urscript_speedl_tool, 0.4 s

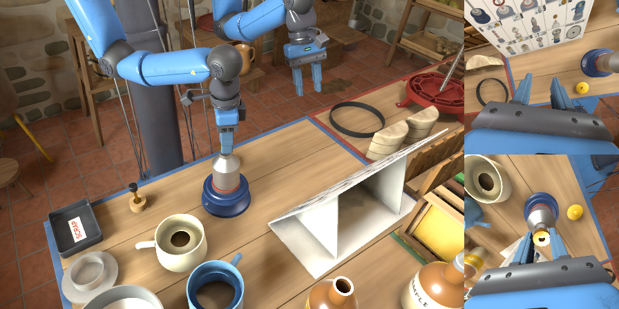R -13 556 623, 0 100 0, -13 0 99, 33. L 206 475 752, 21 94 -27, -97 17 -17, 39. Base. Camera 776, 0 69 72, 100 -1 0

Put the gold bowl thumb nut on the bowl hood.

speedl(in_tool([0.004, 0.000, 0.014, 0.00, 0.00, 0.00]), a=5) # right
rq_move(251) # right
speedl(in_tool([0.000, 0.000, 0.000, 0.00, 0.00, 0.00]), a=5) # left
rq_move(150) # left
set_base([0.000, 0.000, 0.000])
